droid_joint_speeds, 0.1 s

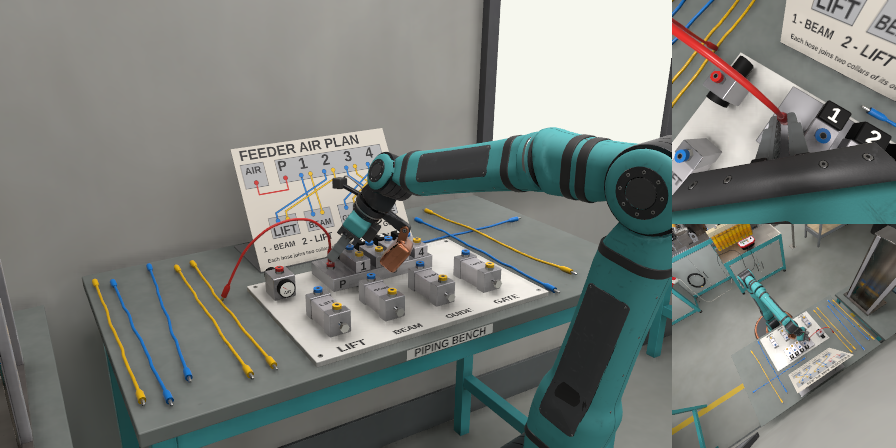R joints -19 -19 125 27 47 130, 508 235 78, 34 47 -81, 82 -57 2, 12. Camera -724 596 623, 90 -27 -35, -29 -96 -3

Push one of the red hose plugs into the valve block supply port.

[0.00, 0.00, 0.01, 0.00, -0.01, -0.01, 1.00]
